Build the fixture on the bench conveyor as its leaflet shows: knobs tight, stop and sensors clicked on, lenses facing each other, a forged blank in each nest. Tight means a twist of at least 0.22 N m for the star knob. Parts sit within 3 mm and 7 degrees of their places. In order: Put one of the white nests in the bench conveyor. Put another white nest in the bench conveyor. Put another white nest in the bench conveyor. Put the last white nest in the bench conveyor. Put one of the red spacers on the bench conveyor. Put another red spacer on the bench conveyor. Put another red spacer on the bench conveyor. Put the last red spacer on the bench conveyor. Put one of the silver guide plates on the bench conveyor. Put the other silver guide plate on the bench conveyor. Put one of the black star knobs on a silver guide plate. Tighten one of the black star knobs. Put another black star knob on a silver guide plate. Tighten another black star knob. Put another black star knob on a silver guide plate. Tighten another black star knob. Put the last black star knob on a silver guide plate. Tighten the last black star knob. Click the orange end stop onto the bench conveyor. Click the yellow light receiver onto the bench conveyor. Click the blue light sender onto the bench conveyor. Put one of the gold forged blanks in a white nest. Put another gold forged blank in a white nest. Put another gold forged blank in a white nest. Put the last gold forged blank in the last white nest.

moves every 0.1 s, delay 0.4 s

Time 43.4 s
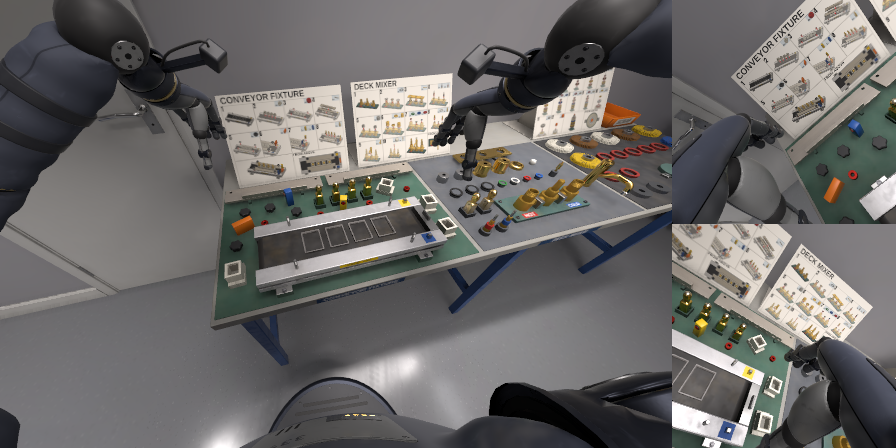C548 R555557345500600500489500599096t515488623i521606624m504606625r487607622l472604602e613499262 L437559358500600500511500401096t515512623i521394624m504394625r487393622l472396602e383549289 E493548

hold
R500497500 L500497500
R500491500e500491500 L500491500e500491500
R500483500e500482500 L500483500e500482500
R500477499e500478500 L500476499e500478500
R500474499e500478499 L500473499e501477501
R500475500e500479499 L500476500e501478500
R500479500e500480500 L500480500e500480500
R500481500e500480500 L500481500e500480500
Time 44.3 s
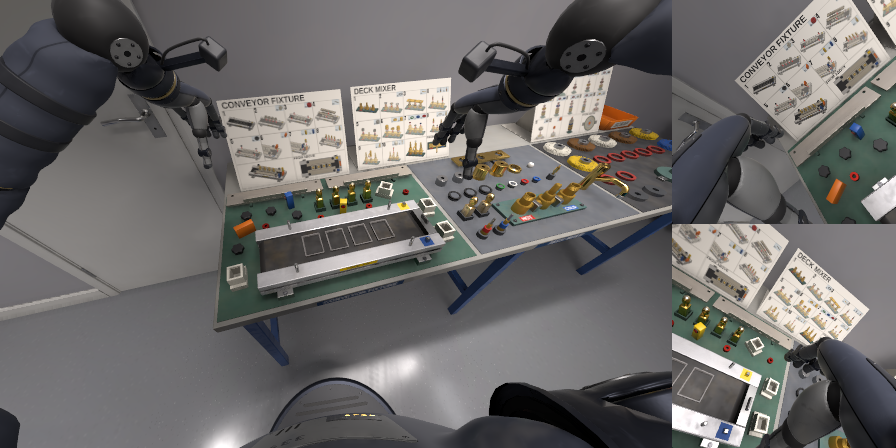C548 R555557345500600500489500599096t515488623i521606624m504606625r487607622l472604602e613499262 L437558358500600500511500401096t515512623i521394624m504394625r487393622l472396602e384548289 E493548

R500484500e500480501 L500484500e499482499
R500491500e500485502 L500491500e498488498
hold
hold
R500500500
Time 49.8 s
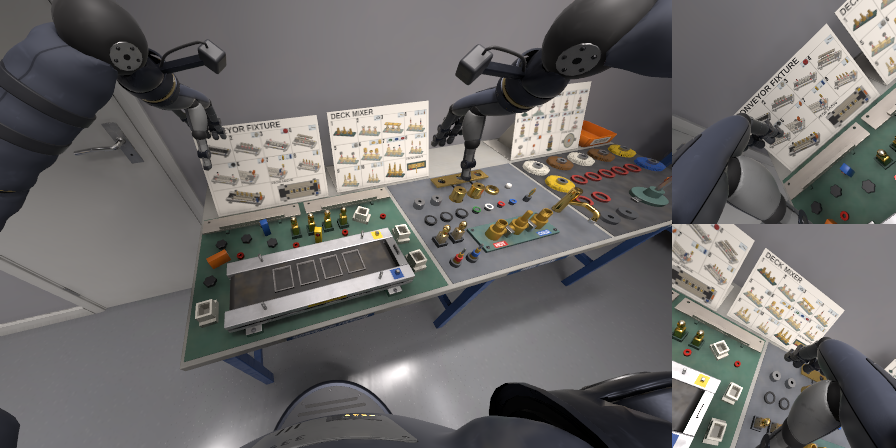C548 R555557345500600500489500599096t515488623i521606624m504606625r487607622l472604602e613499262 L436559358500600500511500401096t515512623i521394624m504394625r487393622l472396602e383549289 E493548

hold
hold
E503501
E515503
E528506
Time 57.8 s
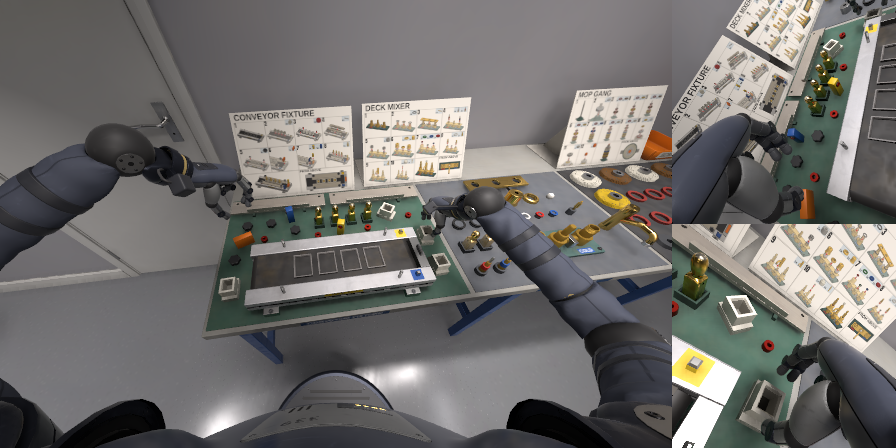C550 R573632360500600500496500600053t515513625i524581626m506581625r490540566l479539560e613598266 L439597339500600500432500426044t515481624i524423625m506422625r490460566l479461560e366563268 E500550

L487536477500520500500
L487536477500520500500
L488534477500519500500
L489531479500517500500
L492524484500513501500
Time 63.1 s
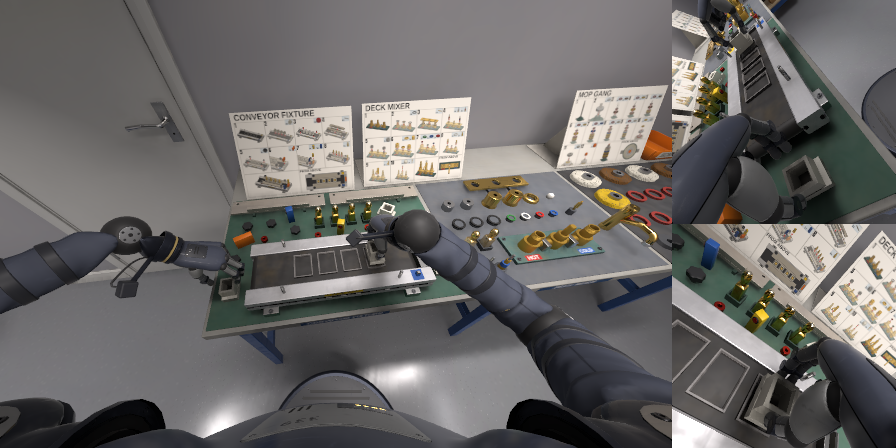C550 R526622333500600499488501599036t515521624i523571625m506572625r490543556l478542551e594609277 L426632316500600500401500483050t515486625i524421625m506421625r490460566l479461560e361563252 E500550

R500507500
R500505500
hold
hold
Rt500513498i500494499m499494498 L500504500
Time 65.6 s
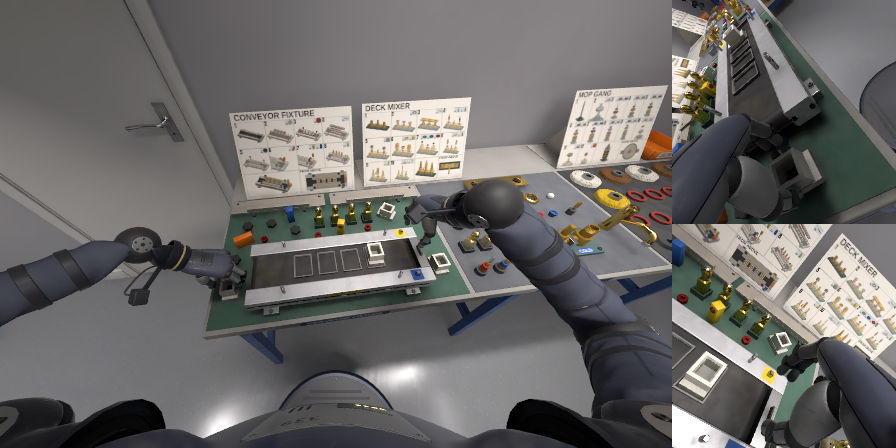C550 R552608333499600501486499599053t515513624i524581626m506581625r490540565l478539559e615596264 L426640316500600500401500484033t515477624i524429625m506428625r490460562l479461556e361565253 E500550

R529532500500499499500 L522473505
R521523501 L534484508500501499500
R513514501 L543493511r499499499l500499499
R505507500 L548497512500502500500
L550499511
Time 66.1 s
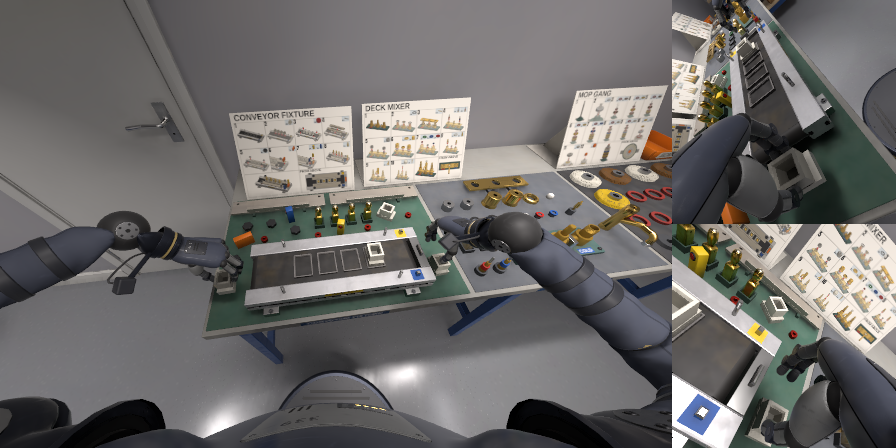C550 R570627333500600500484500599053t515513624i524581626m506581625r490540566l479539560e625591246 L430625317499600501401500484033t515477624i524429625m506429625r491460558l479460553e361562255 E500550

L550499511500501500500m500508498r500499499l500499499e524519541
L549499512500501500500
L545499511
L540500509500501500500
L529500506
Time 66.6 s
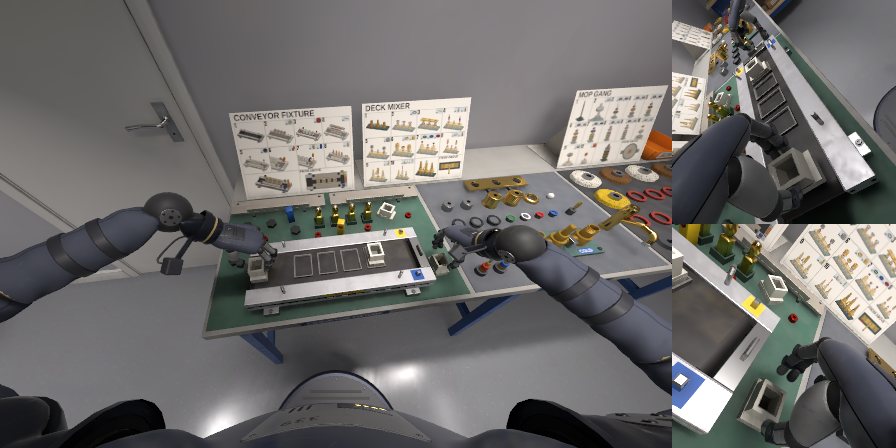C550 R575633333501600500483500599053t515513624i524581626m506581625r490540566l479539560e626589243 L455622322500600500401500486033t515477624i524429625m506429625r490459557l478459552e371575274 E500550

L517499504
L507499502
L502500500501500499500
hold
hold
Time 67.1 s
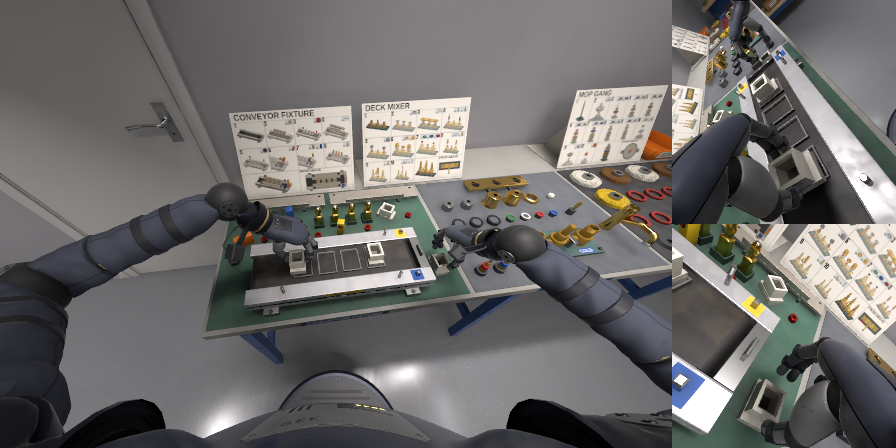C550 R575632333501600500483500599053t515513624i524581626m506581625r490540566l479539560e626589243 L476622327499600500401499488033t515477624i524429625m506429625r490458556l478459551e383581288 E500550

R501500500 L498500500
hold
L498502500
L499504500
L500506500499500500500
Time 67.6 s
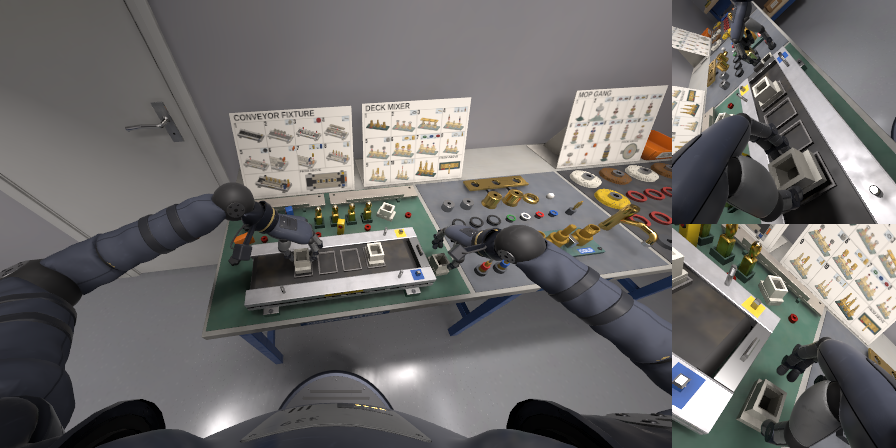C550 R575632333501600500483500599053t515513624i524581626m506581625r490540566l479539560e626589243 L477622327500600500401500488033t515477624i524429625m506429625r490458556l478459551e384581288 E500550

L500507499
L500507499
L500505500
hold
hold
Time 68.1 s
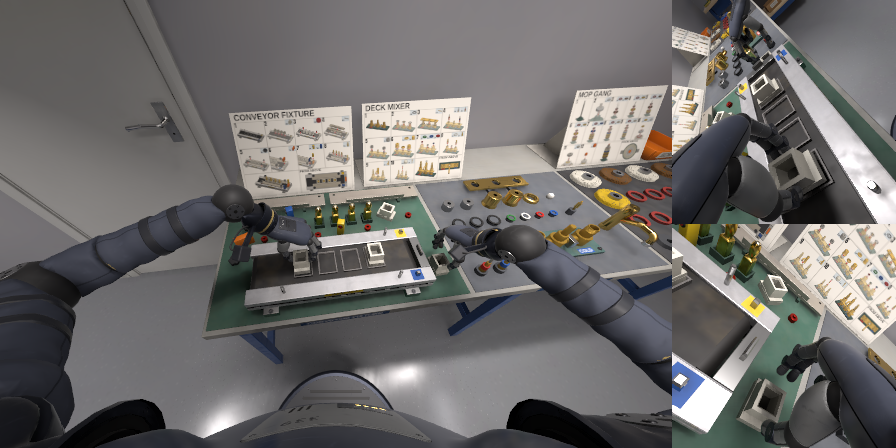C550 R575632333501600500483500599053t515513624i524581626m506581625r490540566l479539560e626589243 L476624327500600500401500488033t515477624i524429625m506429625r490458556l478459551e384582287 E500550

R500503500 Lt501487497i499507498m500507498r500499500
R500507500 Lt500496499i500502499m500502499
R499512500500500501500 Lt500501500i500499500m500499500r500501500
R499514500t500501500 L500499500t500502500i500498500m500498500r500501500
R500513500t500506500i500497500m500497500r500500499l500500499 Lt500503500i500497500m500497500
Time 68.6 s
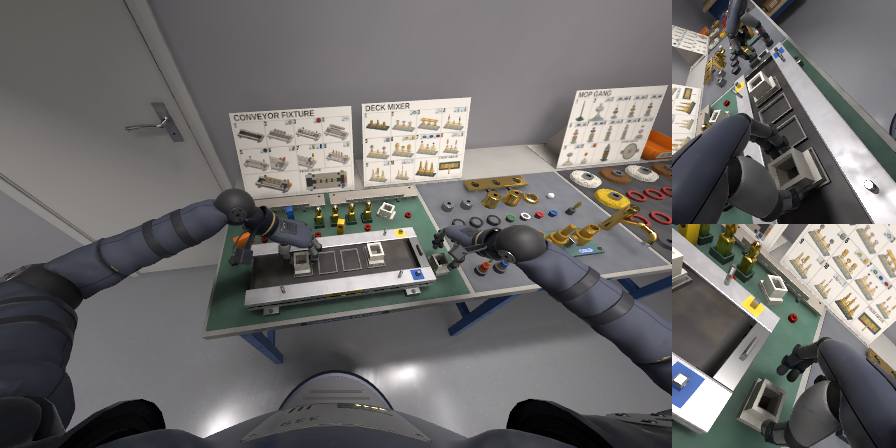C550 R575633333501600500483500599053t515513624i524581626m506581625r490540566l479539560e626590243 L476626327500600500401500488033t515477624i524429625m506429625r490458556l478459551e384583287 E500550

R500510500t500503500r499500500l501500500 L500499500t500504500i500496500m500496500
Rt500505500i500495500m500495500r500500501 L500495500t500504500r500500503l500500503
Rt500504500i500495500m500495500r500500501 L499487500r500501504l500501503
Rt500504500i500495500m500495500 L498475500i500499500m500499500r500501507l501502506
Rt500504500i500494500m500495500 L495465501500498500500t500501500
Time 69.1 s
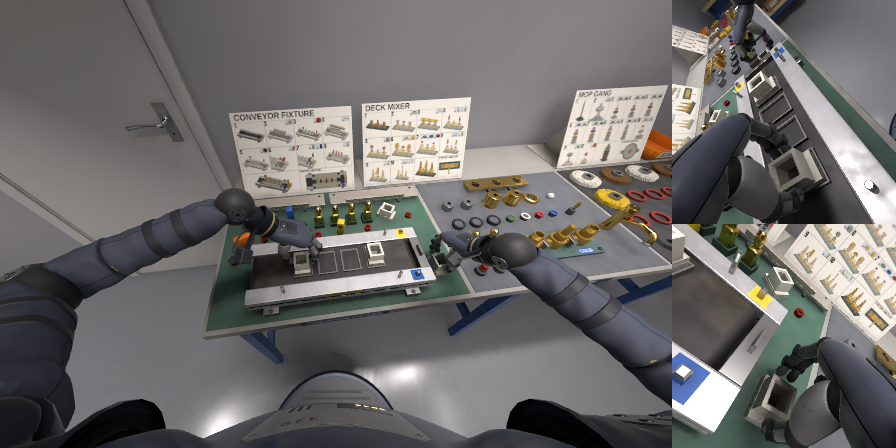C550 R575640333500600500483500599047t515516624i524578626m506578625r490540566l479539559e624592242 L476626327500600500401500488042t515481624i524424625m506424625r490458556l478459551e384582287 E500550

R500500500t500499500i500494500m500495500 L486464503500492500500r500500504l500500503
Rt500503499i500498499m500499499 L475469504500486500500l500500502
Rt500510498i499496499m500497499r500500498l500500498 L461480507500480500500r500500502
Rt501518497i499494499m500495498r500500497l500500497 L452491509500476500500
Rt501518497i499492499m500493498r500500497 L448497510500473500500e472480461
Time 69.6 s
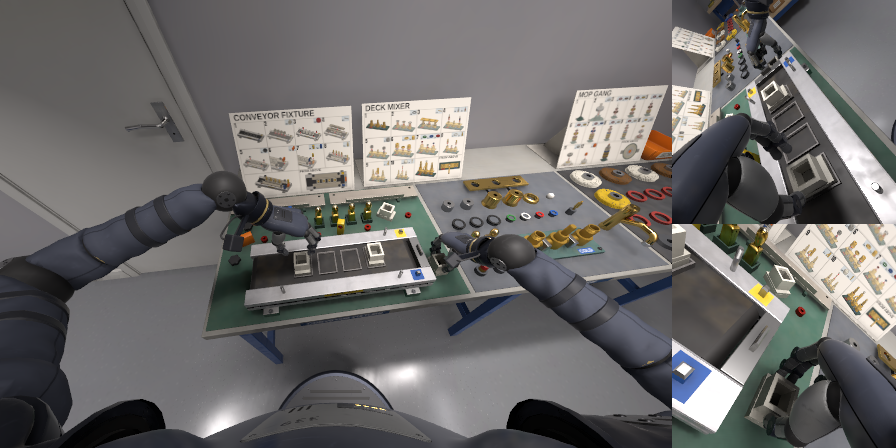C550 R575640333500600500483500599038t515519625i524572626m506572626r490540566l479539560e624592242 L473612328500600500402500483046t515483624i524423625m507423625r490459564l479461558e381577287 E500550

R500499500t502518496i499491498m500491497r500500497l501500497 L447499510500473500500
R500494500i499490498r500500497 L447500510500473500500
R500488500r500500497l501501498 L448500509500473500500
R499477500m499491498r500500497l500500498 L451500509500474500500
R497467500 L457500508500477501500
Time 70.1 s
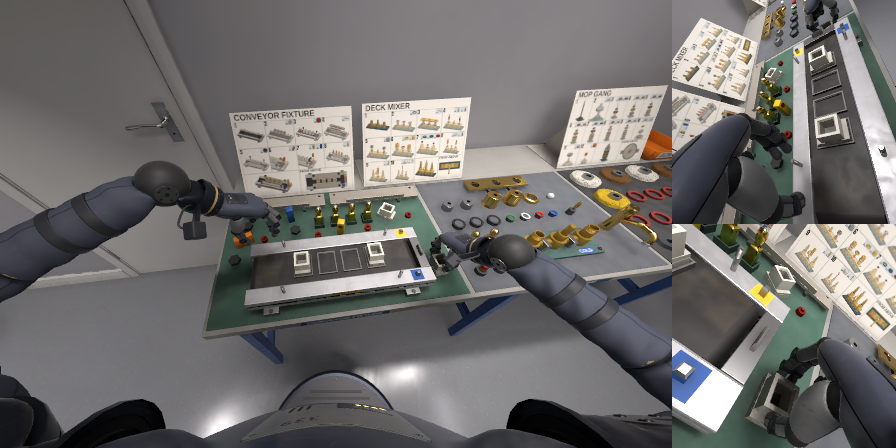C550 R575639333500600500483500599036t515521624i524572626m507572625r490540563l479539556e624592242 L448606333500600500419501441046t515484624i524423625m507423625r490459566l479461559e367566270 E500550

R490459500r500501497l500500498 L469500506500484501500
R481456499 L481500504500490500500
R472458499 L491500502500495500500
R467462499499501500500r499501499l500501499 L497500501
R462465499
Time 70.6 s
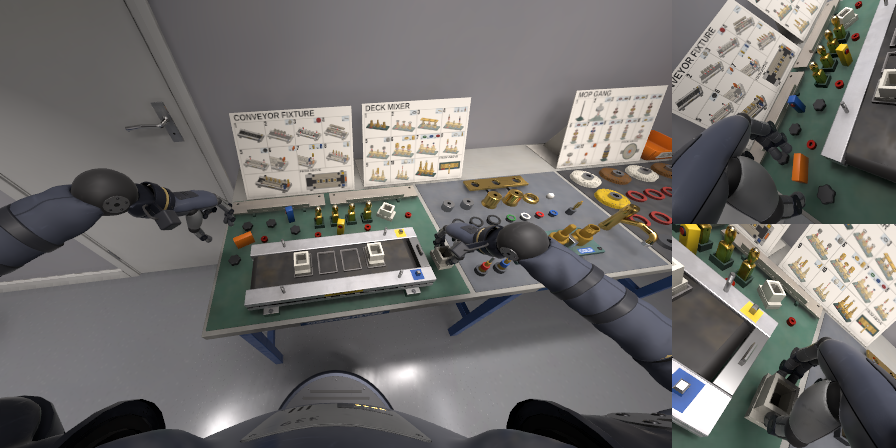C550 R572623333500600500483500599036t515521624i524572626m506572625r490540558l479539553e626588245 L423606339500600500453500411046t515484624i524423625m507423625r490459566l479461559e361559255 E500550

R460467499500501500500
R457474498r500501499l500501499
R454482498500501500500
R452493498
R452503498e466502533
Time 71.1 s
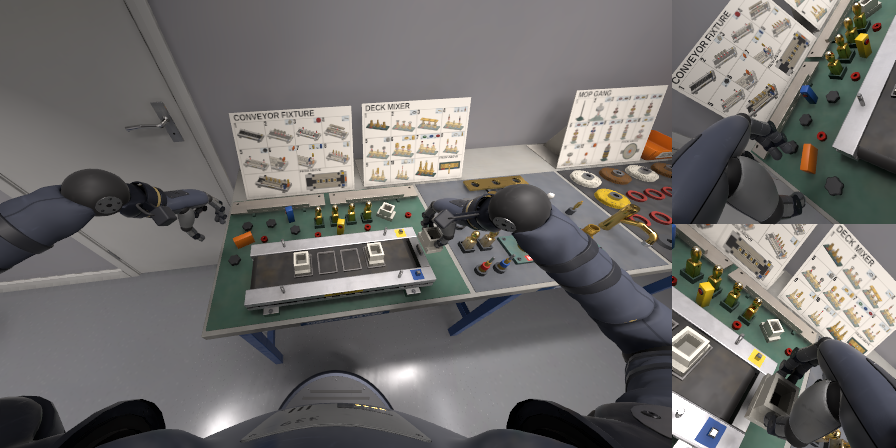C550 R554604332500600500485500599036t515521624i524572626m506572625r490541557l478540552e616593266 L421606339500600500456500410046t515484624i524423625m507423625r490459566l479461559e360558254 E500550

R453513498500501500500e471500526
R455521498e469507518
R458528498e469515510
R462531498500501501500e472517504
R470531498
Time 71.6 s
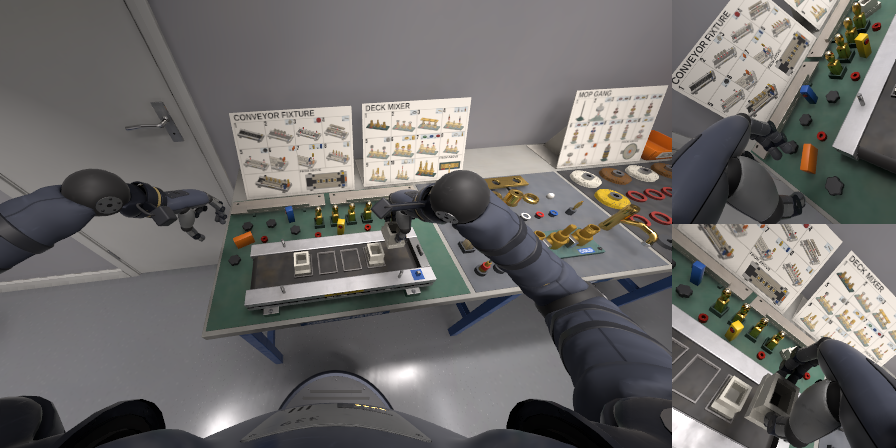C550 R526604332500600500487500599036t515521624i524572626m506572625r490542556l478541551e598597287 L421606339500600500456500410046t515484624i524423625m507423625r490459566l479461559e361558254 E500550

R480528499
R490520499
R497512499500500500500
R500505500
hold
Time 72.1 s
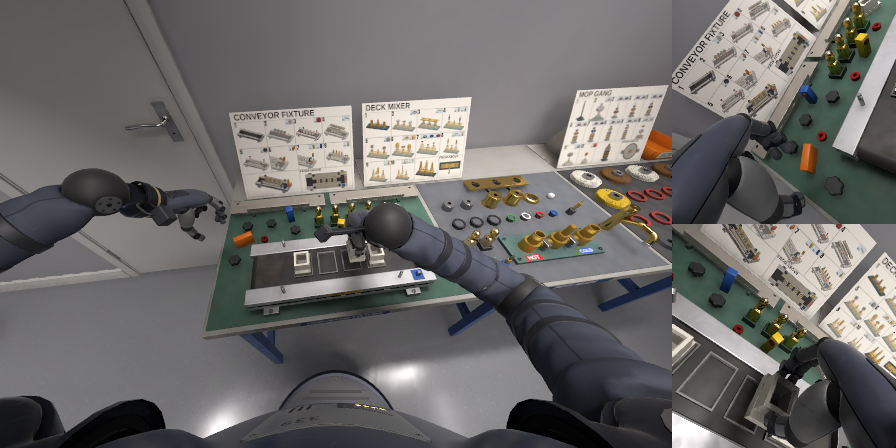C550 R510619331500600500488500599036t515521624i524572626m506572625r490542556l478541551e585604289 L422606339500600500456500410046t515484624i524423625m507423625r490459566l479461559e361558254 E500550

Rt500517496r500501500
hold
hold
R501502500501500500500
R501504500
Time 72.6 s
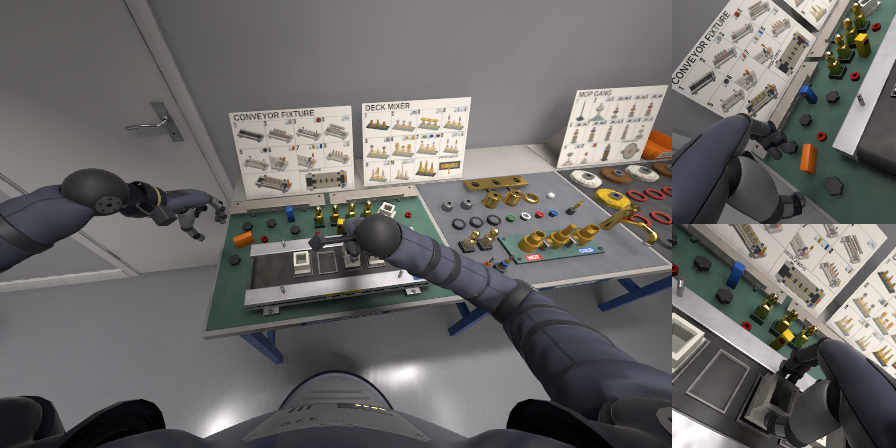C550 R509622331500600500488500599036t515521624i524572626m506572625r490542556l478541551e584606288 L421606339500600500456500410046t515484624i524423625m507423625r490459566l479461559e361558254 E500550

R500506499501499500500
R500508499
R500507500
R500505500
hold
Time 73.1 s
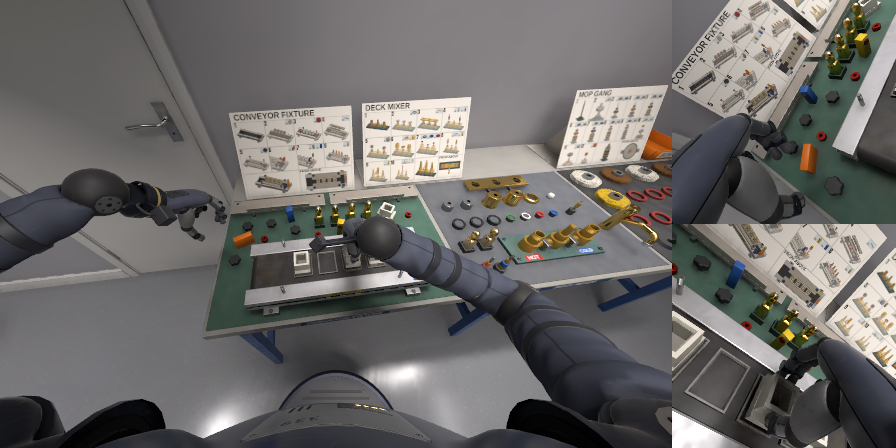C550 R509623331500600501487499599036t515521624i524571626m506572625r490543556l478541551e585606287 L421606339500600500456500410046t515484624i524423625m507423625r490459566l479461559e361558254 E500550

hold
Rt501513498i499493499m500494498 L503504502500501500500t500496500i500504500m500504500
Rt500504499i500498499m500498499 L506510506500502500500t500495500i500505500m500505500
Rt500499500i500501500m500501500 L511519512500503500500i500505500m500505500
Rt500498500i500502500m500502500 L515526517500504500500t500499500i500501500m500501500
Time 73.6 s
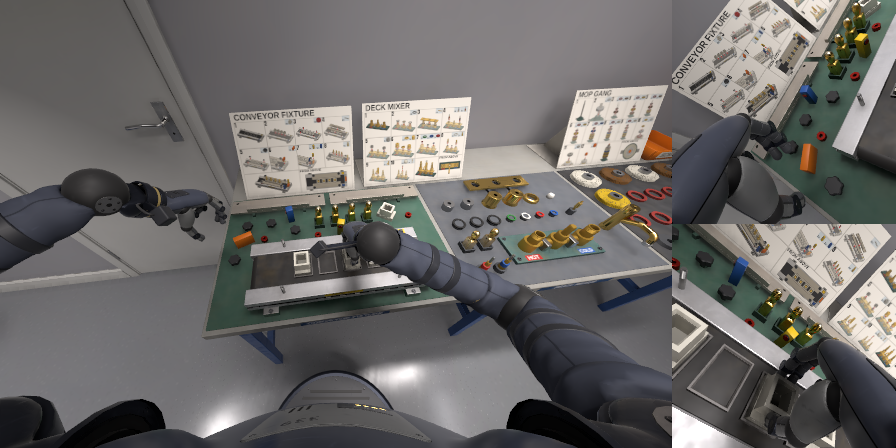C550 R509626331500600501487499599036t515521624i524571626m506572625r490543556l478541551e586607286 L421606339500600500456500410046t515484624i524423625m507423625r490459566l479461559e361558254 E500550

Rt500497500i500503500m500503500 L519532520500506500500t500495499i500502499m500502499r500500499
R501499500t500496500i500504500m500504500 L520535522500507501500t500498500i500501500m500501500r500500501
R501494500t500495500i500505500m500505500r500499502l500500503 L521536523500506501500t500496500i500502500m500502500r499500500e517523528
R501489502t500497500i500504500r500498506l500499503 L521535523501506500500t501491498i499505499m500505499r500500498l500500498e518521526
R504483508500496500500t500497500i500504500m500504500r500499504l501498506 L519533521501506500500t500498500i500501500m500501500r500501500l500500501e518520523
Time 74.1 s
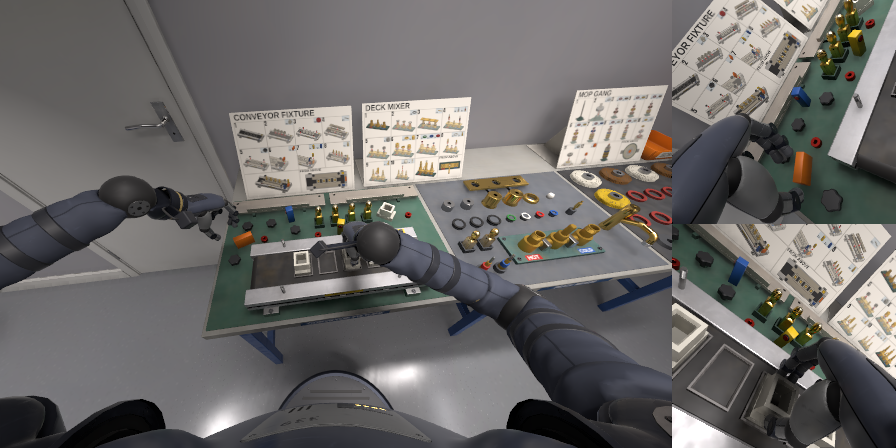C550 R509626331500600501487499599041t515518624i524574626m506574625r490543556l478541551e586607286 L428618346500600500450500414035t515478624i524428625m506428625r490459566l479461559e365567264 E500550

R510480515500492500500m500502500l500499504 L517529518500505500500t500503501i500499501m500499501r500500501
R518485527500487500500r500500502l500500503 L513520513501504500500
R524493536499483500500l500500502 L508512508
R527498541499480500500r500500502 L503505503t500502500
R528500543500479500500r500500502 L501502501500500500500
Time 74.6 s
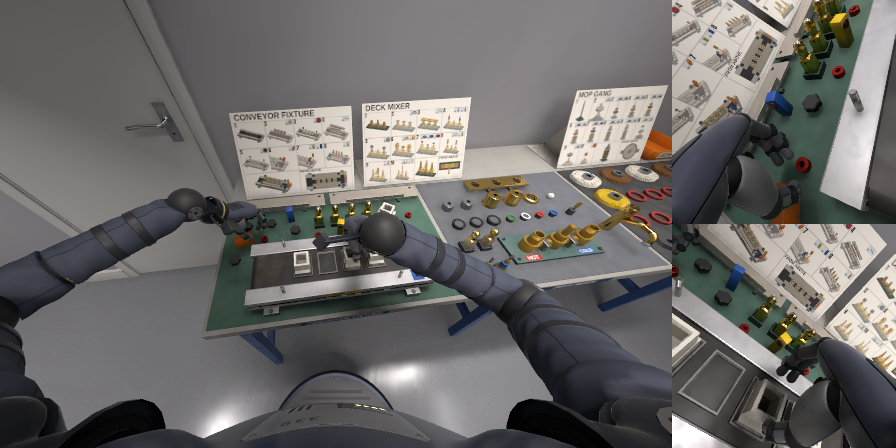C550 R512619335500600501481499598052t514513624i524580626m506581625r490541561l478540556e588603288 L439636357500600499440499420028t515474624i524431625m506431625r490460566l478461559e375579277 E500550

R529500545500479501500r500500502l501500501
R529500545500479501500r500500502
R529502545501479500500
R528504544501479500500r500499501
R527512542500480500500r500499501
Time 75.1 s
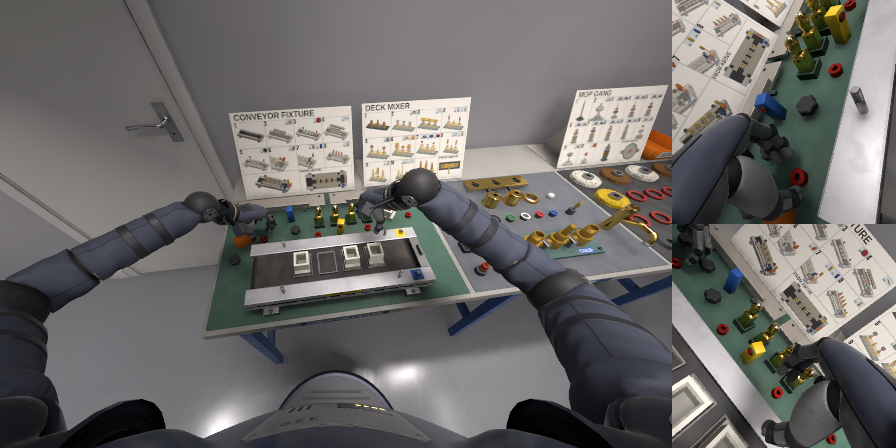C550 R528617359500600499444501583053t514512624i524581626m506581625r490541564l479539559e599593289 L441640360500600500438500421033t515477624i524430626m506430626r490460566l478461560e377581279 E500550

R526520539500481500500
R520526531501485500500
R513527521501490500500
R507522510501495499500 L500499499
R503513503
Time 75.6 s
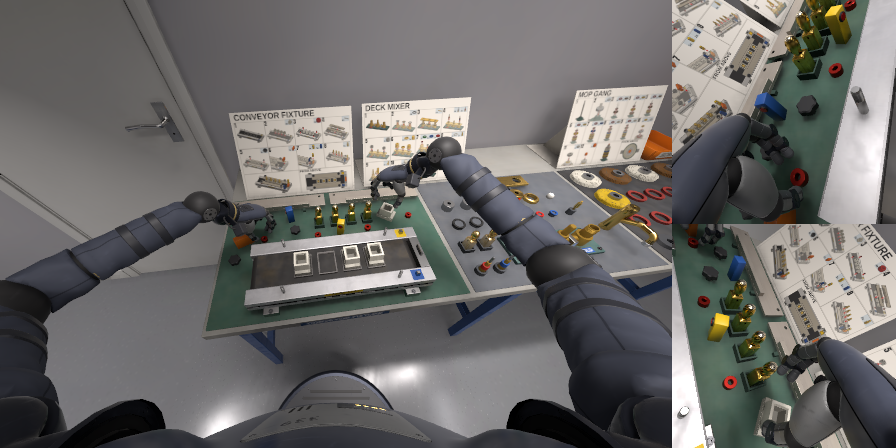C550 R543624381500600499417500556053t514512624i524581626m506581625r490540566l479540559e594586297 L441640360500600500438500421033t515477624i524430626m506430626r490460566l478461560e377581279 E500550

R501506500
hold
hold
R500504499
R500508499
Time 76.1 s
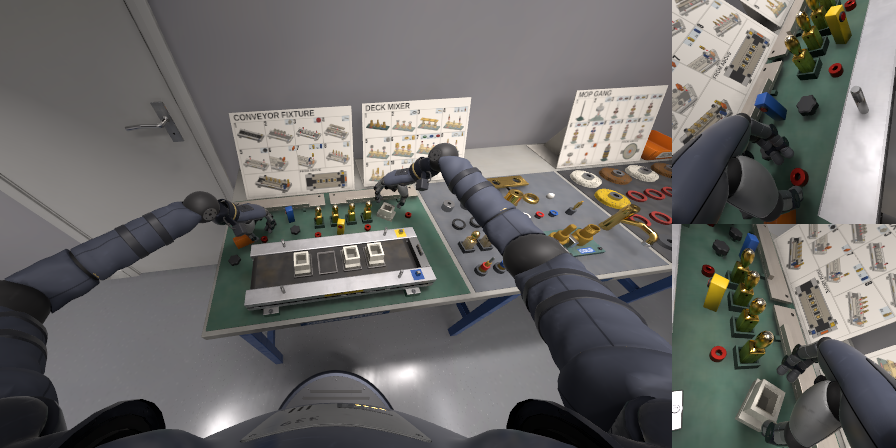C550 R545632386500600500414500550053t514512624i524581626m506581625r490540566l479540559e588587301 L441640360500600500438500421033t515477624i524430626m506430626r490460566l478461560e377581279 E500550

R500512499
R499515500500500501500t501501500
R499514500t501506500i500497500m500497500
R500509500t500503500m500498500
R500504500t500506499i500497499m500496499r500500499
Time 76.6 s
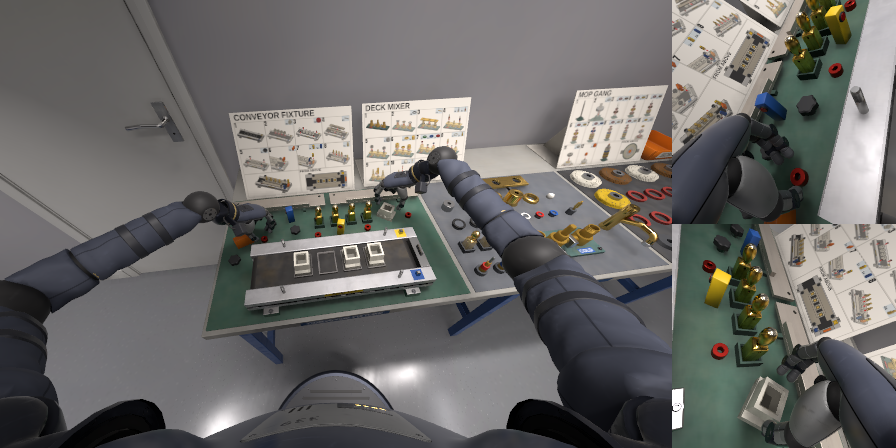C550 R545636385500600500414500550053t514512624i524581626m506581625r490540566l479540559e588588300 L441640360500600500438500421033t515477624i524430626m506430626r490460566l478461560e377581279 E500550

Rt500499500i500499500m500499500r499500500
Rr500500501
Rt500502500i500496500m500497500r500500501
Rt500504500i500495500m500495500
Ri500495500m500495500
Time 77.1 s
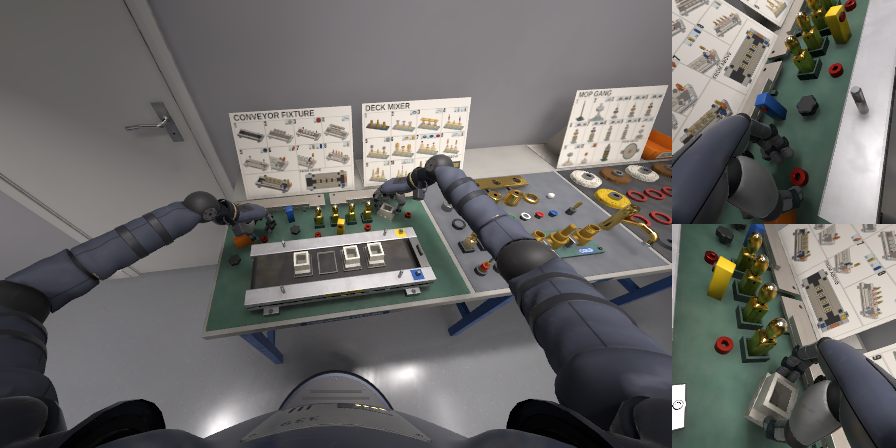C550 R545640385500600500414500550045t515516624i524577625m506577625r490540566l479540559e586589300 L441640360500600500438500421033t515477624i524430626m506430626r490460566l478461560e377581279 E500550

Rt500504500i500495500m500495500
Rt500499500i500499500m500499500
Rt500506499i500497499m500497499r500500499
Rt501513498i499495499m500495498r500500497l500500498
Rt501518496i499492498m500493497
R500499499t501517497m500493498r500500497l501500497
R500494499i499491499m500492498r500500497
R500487500r500500497l501501498
R499475500m500491498r500500497l500500498
R498465497500501500500i499491498r500500497l500500498
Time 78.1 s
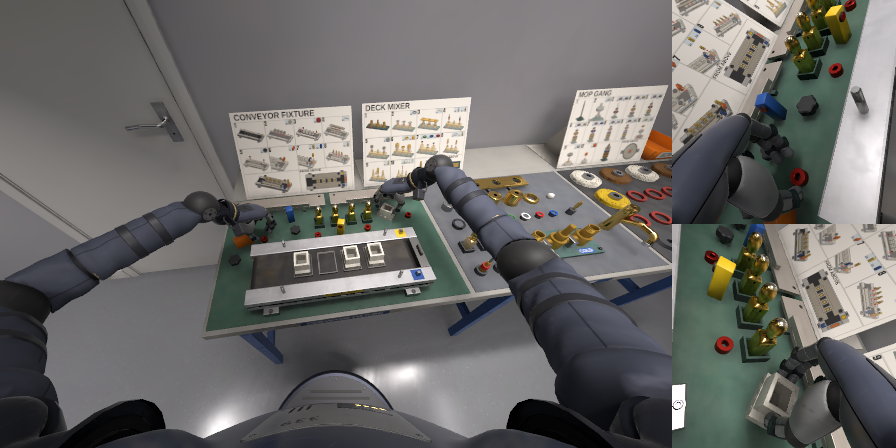C550 R545640385500600500414500550036t515521624i523572625m506572625r490540563l479540557e587589300 L441640360500600500438500421033t515477624i524430626m506430626r490460566l478461560e377581279 E500550

R492458490500504500500e516488498
R485456483500508500500r500501497l500501498
R478460475500511500500
R472469469500514500500
R468480465499516500500t502517496r500501499l500501499
